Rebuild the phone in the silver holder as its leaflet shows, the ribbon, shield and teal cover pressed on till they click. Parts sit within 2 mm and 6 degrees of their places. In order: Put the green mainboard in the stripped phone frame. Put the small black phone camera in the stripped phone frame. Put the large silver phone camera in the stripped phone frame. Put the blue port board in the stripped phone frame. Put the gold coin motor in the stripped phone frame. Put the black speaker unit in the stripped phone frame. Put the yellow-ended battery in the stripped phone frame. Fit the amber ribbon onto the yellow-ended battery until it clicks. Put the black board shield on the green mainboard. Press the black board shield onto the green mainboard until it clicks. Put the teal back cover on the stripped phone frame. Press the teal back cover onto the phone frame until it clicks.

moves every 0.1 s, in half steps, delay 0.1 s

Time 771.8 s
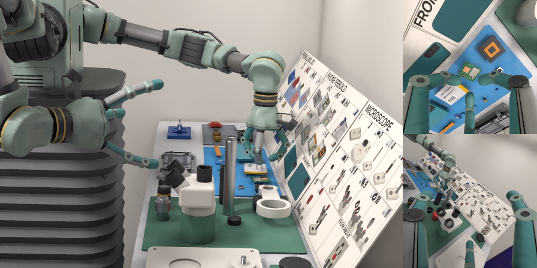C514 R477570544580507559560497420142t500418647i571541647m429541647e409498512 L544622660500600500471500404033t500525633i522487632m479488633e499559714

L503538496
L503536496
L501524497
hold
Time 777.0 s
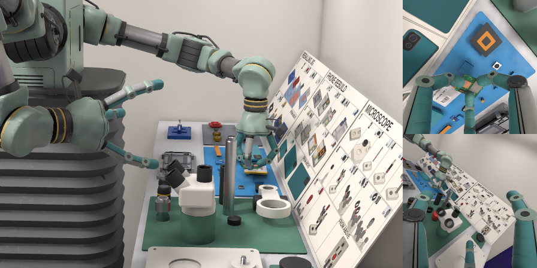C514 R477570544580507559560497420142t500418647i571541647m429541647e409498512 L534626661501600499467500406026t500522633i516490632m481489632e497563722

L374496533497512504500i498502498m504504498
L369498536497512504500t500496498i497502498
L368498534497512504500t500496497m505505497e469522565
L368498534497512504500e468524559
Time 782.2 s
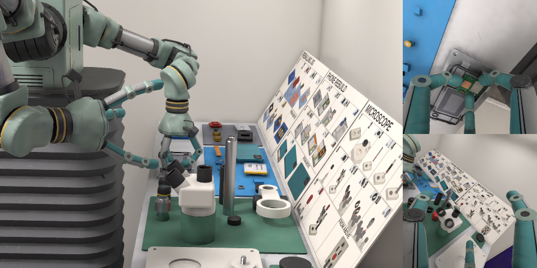C514 R477570544580507559560497420142t500418647i571541647m429541647e410498512 L488631673500600500450499413034t500526632i520489632m478487632e486571743

L496482502
L498476501m501500500
L498470501t500499500i502499501m501501500
L498470501t500498500
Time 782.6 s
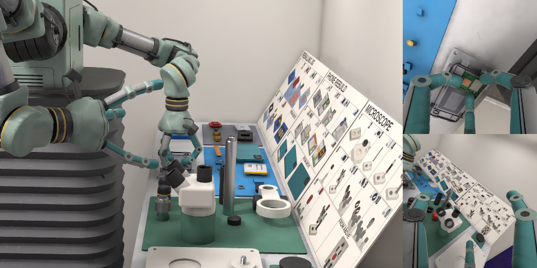C514 R477570544580507559560497420142t500418647i571541647m429541647e410498512 L488629673500600500450499413036t500528633i520489632m477486633e487569743

L498476501i502499501
Le502500499
Li501499500
hold
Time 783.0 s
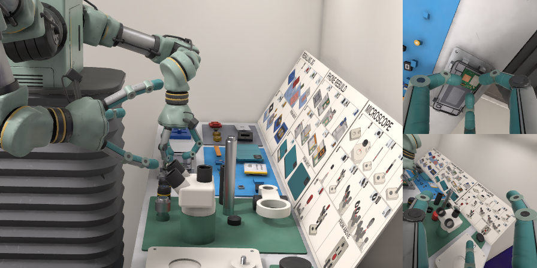C514 R477570544580507559560497420142t500418647i571541647m429541647e410498512 L488625672500600500451499413036t500526633i522487633m478487633e487568743

hold
hold
L499510503
L499522503502498499500
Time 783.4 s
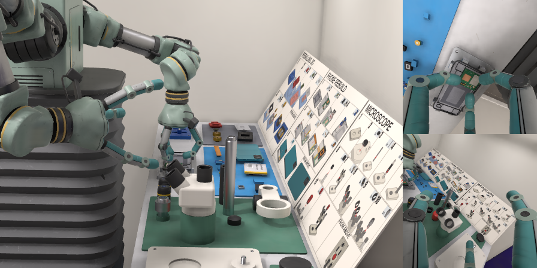C514 R477570544580507559560497420142t500418647i571541647m429541647e410498512 L488625672500600500450499413036t500526633i522487633m478487633e487569743

L497528504
L497524504
L498518501
L498512501
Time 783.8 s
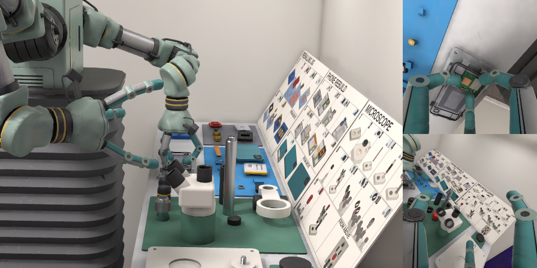C514 R477570544580507559560497420142t500418647i571541647m429541647e410498512 L488630673500600500451500413036t500526633i522487633m478487633e486571743

hold
hold
hold
L499500503t500498499i497502499m503502499
Lt500497499i496502498m504502498
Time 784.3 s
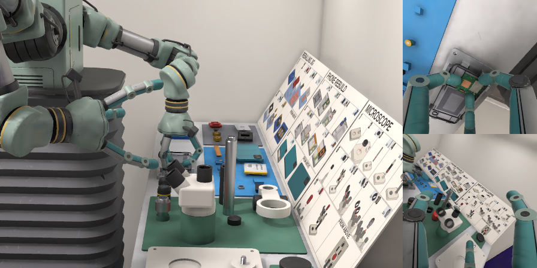C514 R477570544580507559560497420142t500418647i571541647m429541647e410498512 L488631673500600500451500413035t500526632i522487632m478487633e486571743

Li496502498m504502498
Li497502499
Lt500498500m502501500
hold
L498498501t500501501i503499502m498499502
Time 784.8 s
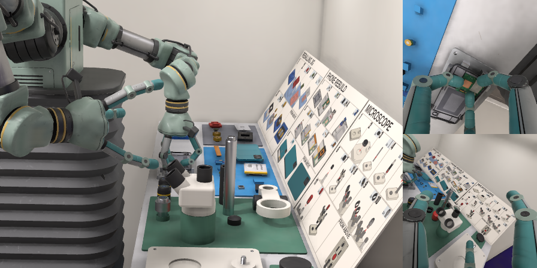C514 R477570544580507559560497420142t500418647i571541647m429541647e410498512 L488631673500600500451500413026t500522632i517490631m482490631e486571743

L499498498
hold
hold
L499500503t500501501m497499501
hold
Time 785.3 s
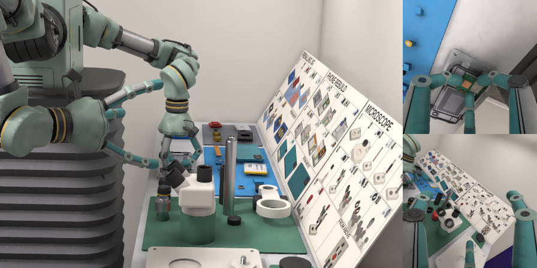C514 R477570544580507559560497420142t500418647i571541647m429541647e410498512 L488631672500600500451500413030t500523632i520489633m480489632e486571742

L498500505t500501501m497499502
L498500505
L497500506t500501501
L496500505t500501501m500499500
L494500501m501500500
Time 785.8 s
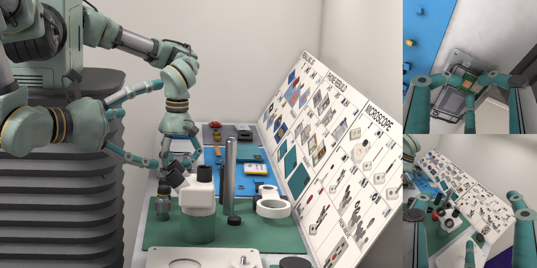C514 R477570544580507559560497420142t500418647i571541647m429541647e410498512 L488631673500600500451500413031t500523633i520489633m479488633e486571743

hold
L496500497m501500500
L499500498
hold
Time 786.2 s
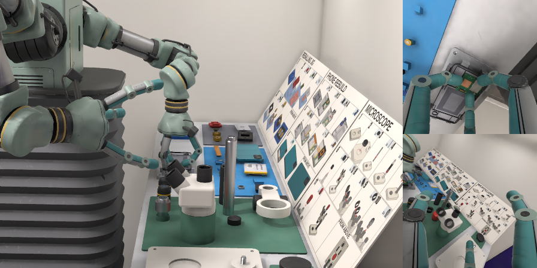C514 R477570544580507559560497420142t500418647i571541647m429541647e410498512 L488631673500600500451500413030t500523632i520489633m480488633e486571743

L499500503t500505501i502498500m498499499
Lt500506501m497499499
hold
Lt500505502m499500500
L498498501
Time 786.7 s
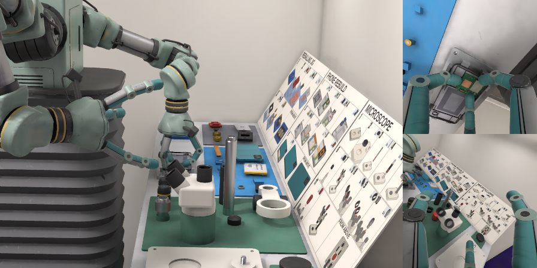C514 R477570544580507559560497420142t500418647i571541647m429541647e410498512 L488631673500600500451500413037t500527632i522487633m477487632e486571743

L498494501
L498490501t500502502
L498482501t500501501
L498476501t500499500
L498470501t500497499
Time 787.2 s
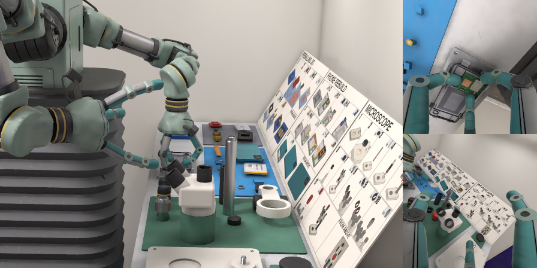C514 R477570544580507559560497420142t500418647i571541647m429541647e410498512 L488629673500600500451500413038t500529634i522487633m478487632e486570743

L498470501
L498476501t500498499
hold
hold
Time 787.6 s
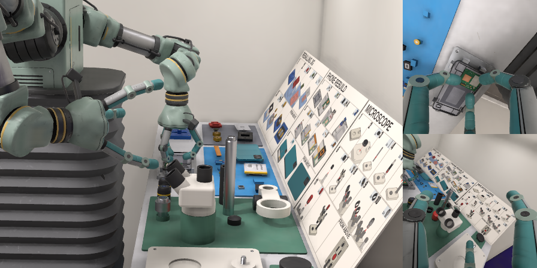C514 R477570544580507559560497420142t500418647i571541647m429541647e410498512 L488625673500600500451500413036t500526633i522487633m478487632e487568743

hold
hold
L499510503499498498500
L497522504
L497530504
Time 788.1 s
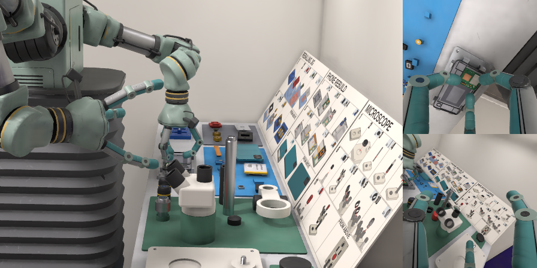C514 R477570544580507559560497420142t500418647i571541647m429541647e410498512 L488626673500600500452500413036t500526633i522487633m478487632e487568743

L497526504
L499520503
L498512501
L498506501
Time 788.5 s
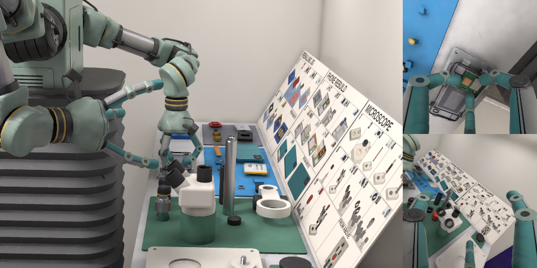C514 R477570544580507559560497420142t500418647i571541647m429541647e410498512 L488630673500600500452500412036t500526633i522487633m478487632e486571743

hold
hold
Lt500496500i496503500m504502500
hold
Lt500496500i496503500m504502500
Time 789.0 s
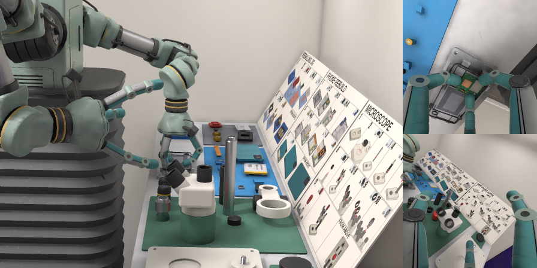C514 R477570544580507559560497420142t500418647i571541647m429541647e410498512 L488631673500600500452500412030t500523632i520489633m480488632e486571743

Lt500497500i495503500m504502500
Lt500497500m504502500
Lt500497500
Lt500501500m500501500
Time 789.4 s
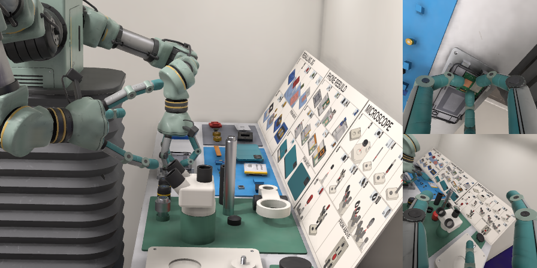C514 R477570544580507559560497420142t500418647i571541647m429541647e410498512 L488631673500600500452500412021t500519632i515491633m484491632e486571743

Lt500499499i496502498m503502499
Lt500498500i499500500m501501500
Lt500498500i498501499m502501499
Lt500498501i501499501m500500501
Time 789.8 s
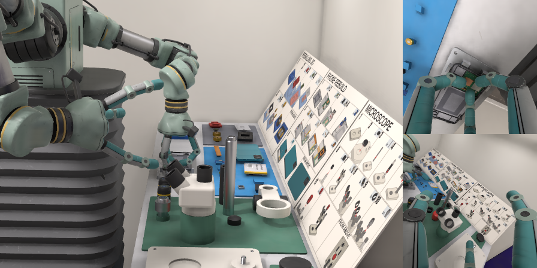C514 R477570544580507559560497420142t500418647i571541647m429541647e410498512 L488631673500600500452500412018t500518632i513492632m486492632e486571743

hold
L498498501
L497498499
L498498496
L498498496
L498498496
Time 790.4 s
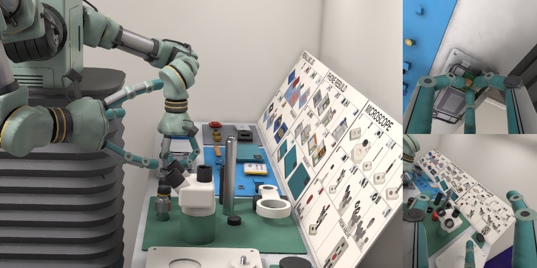C514 R477570544580507559560497420142t500418647i571541647m429541647e410498512 L488631672501600500452500412017t500517633i514492633m485492633e486571742

hold
hold
hold
Lt500505500i504498500m497498500
Lt500512500i508495500m492495500
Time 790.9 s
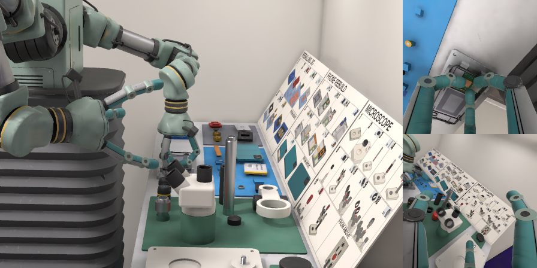C514 R477570544580507559560497420142t500418647i571541647m429541647e410498512 L488631672501600500452500412019t500517633i515491633m485492633e486571742

Lt500513500
Lt500511500i505497500
hold
Lt500503501
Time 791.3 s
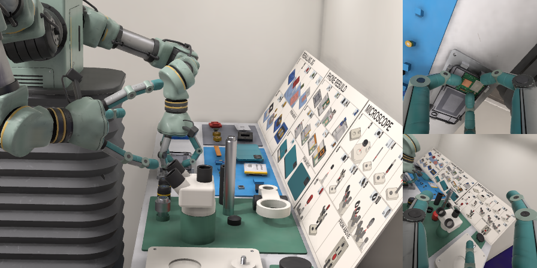C514 R477570544580507559560497420142t500418647i571541647m429541647e410498512 L488631672500600500452500412039t500531632i522487633m478487633e486571742

Lt500497501
L498498501t500495501
Lt500495500
hold
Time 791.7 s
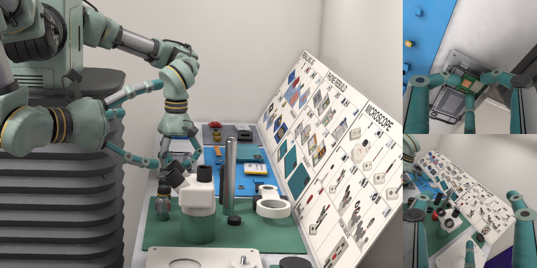C514 R477570544580507559560497420142t500418647i571541647m429541647e410498512 L488631672501600500452500412037t500528633i522487633m477487633e486571742

Lt500497499
L499494503
L499488503t500497499
L499480503t500496498
L499474503e503492501
